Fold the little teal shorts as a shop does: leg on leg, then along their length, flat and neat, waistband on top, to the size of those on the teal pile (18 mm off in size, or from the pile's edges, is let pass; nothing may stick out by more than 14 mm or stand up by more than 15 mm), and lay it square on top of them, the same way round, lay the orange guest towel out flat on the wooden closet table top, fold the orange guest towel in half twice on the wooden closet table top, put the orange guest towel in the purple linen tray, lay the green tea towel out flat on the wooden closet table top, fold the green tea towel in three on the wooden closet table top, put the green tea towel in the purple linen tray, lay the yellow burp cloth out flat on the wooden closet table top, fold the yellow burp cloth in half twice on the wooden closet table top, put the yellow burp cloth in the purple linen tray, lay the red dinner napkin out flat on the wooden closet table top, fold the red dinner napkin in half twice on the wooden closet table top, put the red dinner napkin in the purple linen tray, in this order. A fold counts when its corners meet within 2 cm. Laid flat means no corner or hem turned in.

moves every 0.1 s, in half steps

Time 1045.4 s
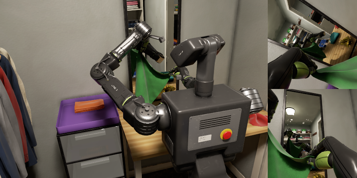C523 R552604542444537574530426560000t515538626i522553626m505552627r487547621l472549610e635648498 L508569545475587543470535411000t512453624i521448626m501450627r488453622l472451610e459577470

R509470513496490468500e530436528 L478514494510504483500
R511466515495490469500 L478514494510506483500
R512462516495492469500 L478516494511506482500
R507462517495492469500 L477518492511506482500
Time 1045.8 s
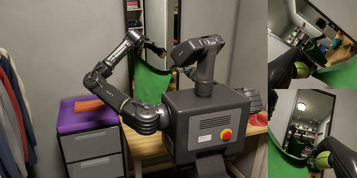C523 R554598545450552569508423564000t516538626i522553626m505552627r487547621l472549610e640634504 L504572544488585551472546416000t512453624i521448626m501450627r488453622l472451610e450586466

R505462516495492469500 L479518491511506482500
R503460518496492468500 L479520491511506482500
R504458519496492468500 L480520490512506479500
R505454524495492469500 L481522491513506478500
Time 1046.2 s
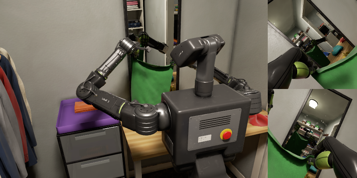C523 R555590549460565564486426566000t516538626i522553626m505552626r487547621l472549610e641621508 L500577543502581558476557421000t512453624i521448626m501450627r488453622l472451610e443596459

R506450525495492469500 L483522490513506478500
R505456524497492475500 L487518492511506482500
R503466518497494482500 L492512493509504486500
R503482510e497476502 L496506495504502492500
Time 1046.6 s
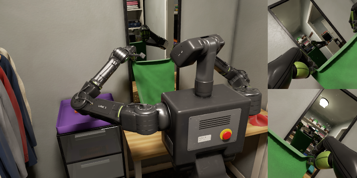C523 R556582555470574560469433567000t516538626i522553626m505552626r487547621l472549610e640610511 L497581542515575565482566427000t512453624i521448626m501450627r488453622l472451610e438604452

hold
hold
R503498498
hold
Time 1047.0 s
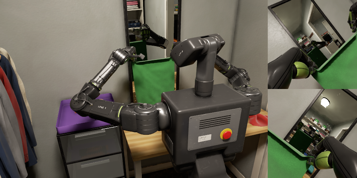C523 R556582555470574560468433567000t516538626i522553626m505552626r487547621l472549610e640608510 L497581542516575565482567428000t512453624i521448626m501450627r488453622l472451610e437605451

hold
hold
hold
hold
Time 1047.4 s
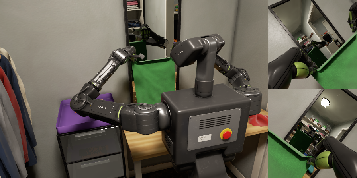C523 R556581555470574560468433567000t516538626i522553626m505552626r487547621l472549610e640608510 L497581542516575565482567428000t512453624i521448626m501450627r488453622l472451610e437605452

hold
hold
hold
hold
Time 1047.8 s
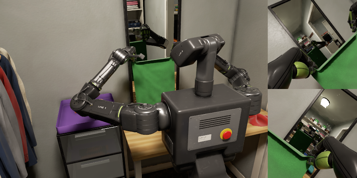C523 R556581555470574560468433567000t516538626i522553626m505552626r487547621l472549610e640608510 L497581542516575565482567428000t512453624i521448626m501450627r488453622l472451610e437605452

hold
hold
hold
hold
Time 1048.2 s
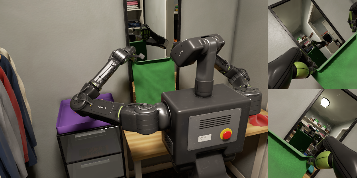C523 R556582555470574560468433567000t516538626i522553626m505552626r487547621l472549610e640608510 L497581542516575565482567428000t512453624i521448626m501450627r488453622l472451610e437605452

hold
hold
hold
hold
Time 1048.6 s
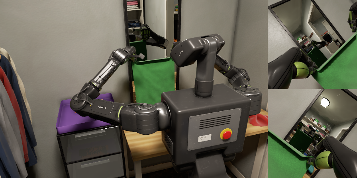C523 R556581555470574560468433567000t516538626i522553626m505552626r487547621l472549610e640608510 L497581542516575565482567428000t512453624i521448626m501450627r488453622l472451610e437605452

hold
hold
hold
hold
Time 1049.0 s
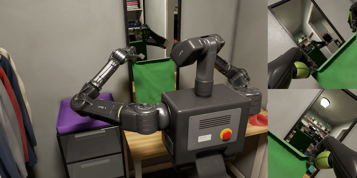C523 R556581555470574560468433567000t516538626i522553626m505552626r487547621l472549610e640608510 L497581542516575565482567428000t512453624i521448626m501450627r488453622l472451610e437605452

hold
hold
hold
hold
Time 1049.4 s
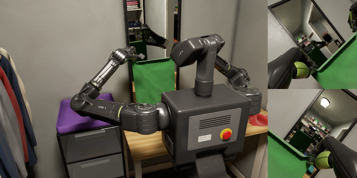C523 R556581555470574560468433567000t516538626i522553626m505552626r487547621l472549610e640608510 L497581542516575565482567428000t512453624i521448626m501450627r488453622l472451610e437605452

hold
hold
hold
hold
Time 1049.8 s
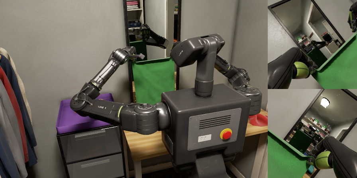C523 R556581555470574560468433567000t516538626i522553626m505552626r487547621l472549610e640608510 L497581542516575565482567428000t512453624i521448626m501450627r488453622l472451610e437605452

hold
hold
hold
hold
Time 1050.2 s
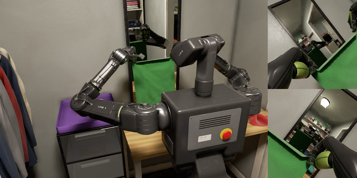C523 R556581555470574560468433567000t516538626i522553626m505552626r487547621l472549610e640608510 L497581542516575565482567428000t512453624i521448626m501450627r488453622l472451610e437605452

R496502515503500500500 L498500514503500500500
R493506535504502499500 L493502535504498499500
R488514558506502501500 L490510557506496498500
R486520572508502504500 L487518574508494497500
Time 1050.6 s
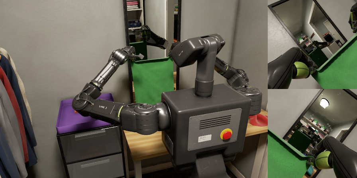C523 R555583562471573562469431566000t516538626i522553626m505552626r487547621l472549610e638610511 L495582549515573567484569429000t512453624i521448626m501450627r488453622l472451610e439606455

R486524579508504504500 L485522578509494499500
R486526579508504504500 L485524575509494499500
R485526575508502504500e478518504 L486526572509494499500
R486528572508502504500e478518504 L486528572509496499500
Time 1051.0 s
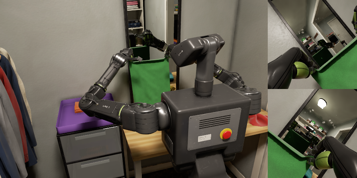C523 R551589580470569566472428563000t516538626i522553626m505552626r487547621l472549610e634615512 L492588567513569571487573432000t512453624i521448626m501450627r488453622l472451610e444611462

R488532568511502505500e475522503 L489532570510498497500
R487542557508500504500 L491538559509498499500
R499550516505500504500 L499550516507498500500
R509558471 L508562470
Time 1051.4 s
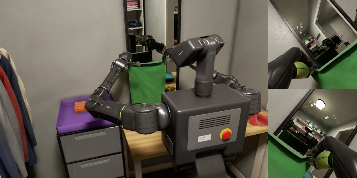C523 R548598592469565569474424560000t516538626i522553626m505552626r487547621l472549610e631621511 L490597578513565575489576436000t512453624i521448626m501450627r488453622l472451610e448617465

R514560445 L511564445
R514558441 L514562441500500500500
R511562445499500498500 L513564443
R511564447e528538474 L510564446497500500500
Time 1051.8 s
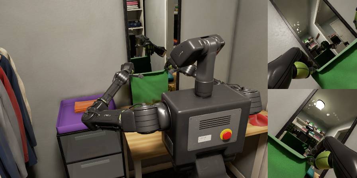C523 R551613578469565570474424559000t516538626i522553626m505552626r487547621l472549610e639634505 L492613565513564575489577437000t512453624i521448626m501450627r488453622l472451610e444631453

R511564447 L511562445
R513562446 L514560441
R514560441497500500500 L515562439498500501500
R514558438 L514560441e491530450
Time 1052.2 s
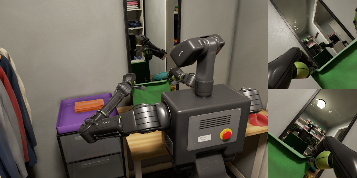C523 R553626568469565569474424560000t516538626i522553626m505552626r487547621l472549610e644642499 L495625554513565575489576436000t512453624i521448626m501450627r488453622l472451610e442638445

R513558436 L515556442e492526449
R513558436499500498500 L514554441497502500500e497528448
R514554435 L516552437e499530444
R513552433 L518554433498500501500e499530441
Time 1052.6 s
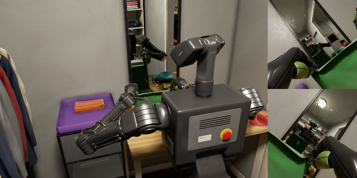C523 R556638554469566569474425560000t516538626i522553626m505552626r487547621l472549610e649649490 L497638541513566574489575435000t512453624i521448626m501450627r488453622l472451610e441645433

R512550432497500500500 L517552428
R512548432e522524462 L514550431
R512536442e520516466 L513538443497500500500
R511524457 L510526460
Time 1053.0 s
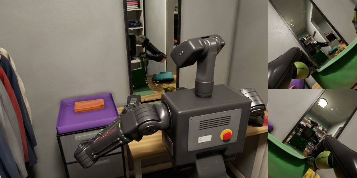C523 R559648541469566568474425561000t516538626i522553626m505552626r487547621l472549610e654655482 L501648527513567573489575434000t512453624i521448626m501450627r488453622l472451610e442650420

R505512476 L505512479
R501504492499500498500 L502506493
hold
hold
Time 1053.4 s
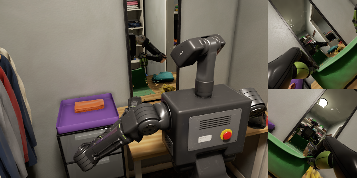C523 R560650538470567568473426561000t516538626i522553626m505552626r487547621l472549610e655656480 L501650525513567573488574434000t512453624i521448626m501450627r488453622l472451610e442650417

R502498499
hold
hold
R502500499 L502498499
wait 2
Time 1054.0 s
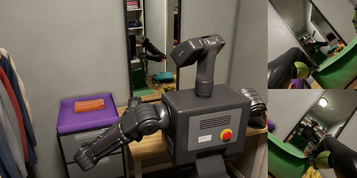C523 R560650538470567568473426561000t516538626i522553626m505552626r487547621l472549610e655656480 L501650525513567573488574434000t512453624i521448626m501450627r488453622l472451610e442650417

hold
R502498499
R503498500 L503498500 B499500500
R502498503 L502498503 B498501500
R502498506 L502498506 B496501500
R499496508 L499496508 B495501500
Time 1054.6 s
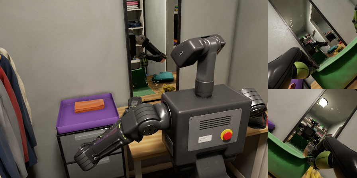C523 R560650538470567568473426561000t516538626i522553626m505552626r487547621l472549610e655656479 L501650525513567573489574434000t512453624i521448626m501450627r488453622l472451610e442651418

R500496510 L500496510 B494501500
R499498513 L501496512 B492501500
R499498516 L499498516 B491501500
R500496517 L500496517 B490501500
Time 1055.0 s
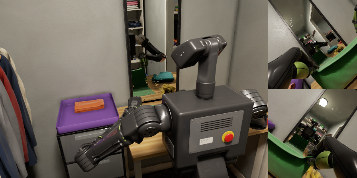C523 R560650538470567568473426561000t516538626i522553626m505552626r487547621l472549610e655655477 L501650525513567573488574434000t512453624i521448626m501450627r488453622l472451610e443651417

R500498520 L500498520 B490502500
R499498523 L498498521 B489502500
R498498524 L498498524 B488502500
R498496524 L499498526 B486502500
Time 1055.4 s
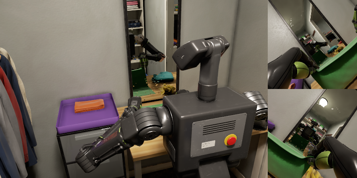C523 R559650539470567568473426561000t516538626i522553626m505552626r487547621l472549610e654654474 L501650525513567573488574434000t512453624i521448626m501450627r488453622l472451610e444652416

R501498524e498490514 L499496526 B485502499
R502498526 L499496526 B485502499
R501498529 L500498527 B485502500
R499498533 L498498531 B484502500
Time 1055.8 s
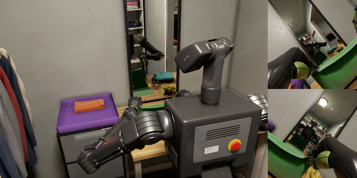C523 R560650538470567568473426561000t516538626i522553626m505552626r487547621l472549610e654653470 L501650525513567573488574434000t512453624i521448626m501450627r488453622l472451610e446652415

R496498532 L496498532 B484502500
R498496531 L500496530 B484503500
R498496531 L501496532 B483503500
R498498531 L499498533 B483503500
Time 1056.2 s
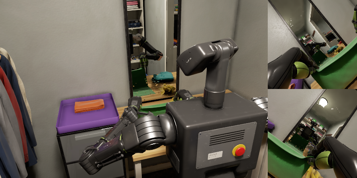C523 R560650539470567568473426561000t516538626i522553626m505552626r487547621l472549610e652652465 L501650526513567573488574434000t512453624i521448626m501450627r488453622l472451610e449652413

R500498530 L498498531 B483502500
R501498532 L498498531 B483502500
R499496533 L499498533 B483502499
R499496533e491488514 L498496531e507490527 B484503499
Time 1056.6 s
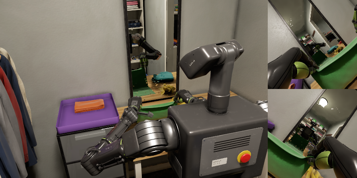C523 R560650538470567568473426561000t516538626i522553626m505552626r487547621l472549610e650651460 L501650526513567573488574434000t512453624i521448626m501450627r488453622l472451610e451651412

R498498531e491488514 L497496530e506490525 B484503500
R497498530 L497496530e508494524 B484503500
R497498527 L498498528e511496525 B485502500
R502496526 L500496527e511494522 B485502500
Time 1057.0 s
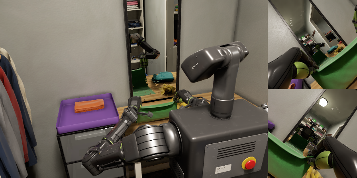C523 R559650539470567568473426561000t516538626i522553626m505551626r487547621l472549610e648649456 L501650526513567573488574434000t512453624i521448626m501450627r488453622l472451610e453650410

R502498526 L500498527e511494522 B486502500
R499498523 L499498523e510496520 B487502500
R497496522 L498498521e509496519 B488502500
R499498523 L498498521e507494517 B489502500
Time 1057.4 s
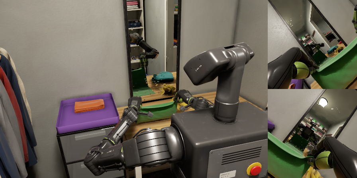C523 R559650538470567568473426561000t516538626i522553626m505551626r487547621l472549610e646648452 L501650526513567573488574434000t512453624i521448626m501450627r488453622l472451610e455648409

R500498520 L499496518 B490501499
R499496516 L499498516 B490501499
R501496514 L501496514 B491501500
R501498512 L501496512 B493501500
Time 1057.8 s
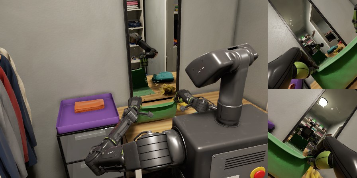C523 R560650538470567568473426561000t516538626i522553626m505551626r487547621l472549610e645647449 L502650526513567573488574434000t512453624i521448626m501450627r488453622l472451610e457647408

R500498510 L499498508 B495501500
R500498507 L499500508 B496501500
R501498504 B497501500
L501496502 B498500500
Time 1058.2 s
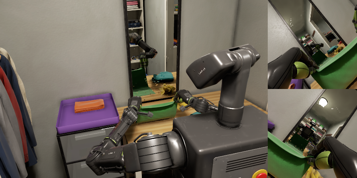C523 R560650539470567568473426562000t516538626i522553626m505551626r487547621l472549610e644646448 L501650526513567573488574434000t512453624i521448626m501450627r488453622l472451610e458647407

R502496499
hold
hold
hold
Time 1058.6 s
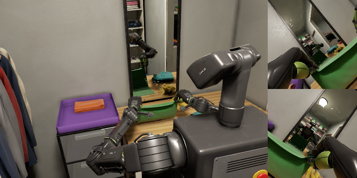C523 R560650539470567568473426561000t516538626i522553626m505551626r487547621l472549610e644646448 L501650526513567573488574434000t512453624i521448626m501450627r488453622l472451610e458647407

hold
hold
hold
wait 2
R505510484 L502510486
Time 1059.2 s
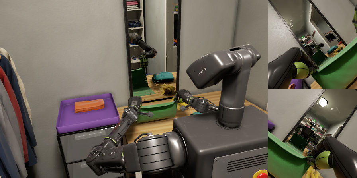C523 R560650538470567568473426561000t516538626i522553626m505551626r487547621l472549610e644646448 L501650526513567573488574434000t512453624i521448626m501450627r488453622l472451610e458647407

R509524469 L506526471
R515540452 L509542454
R516550441 L511552445
R517558435499500498500 L512558439
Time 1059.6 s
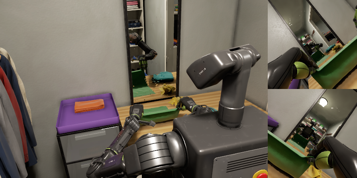C523 R563660528470567568473426562000t516538626i522553626m505551626r487547621l472549610e648653441 L503660516513567573488574434000t512453624i521448626m501450627r488453622l472451610e459654399

R516558434e525532452 L514556438
R517558435e525528449 L516556437498500501500
R518560437 L517558435
R518560437499498498500 L514558435
